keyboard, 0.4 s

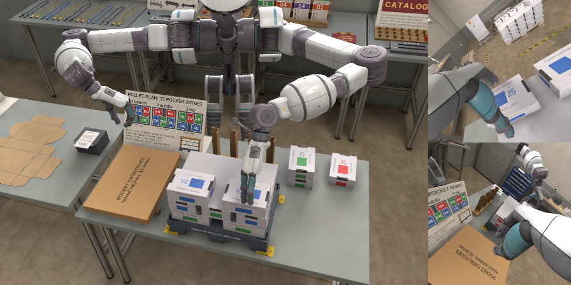R -415 950 1197, 0 100 0, 99 0 -16, 20, tips 22 38 153, 30 78 155, 6 78 154. L 79 1022 899, 0 100 -1, 25 1 97, 119, tips 21 14 152, 30 -131 153, 6 -131 154. Base. Camera 2035, -3 67 74, 100 5 0

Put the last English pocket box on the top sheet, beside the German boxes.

L> d86 r7 w58 e18 index 0 1 0
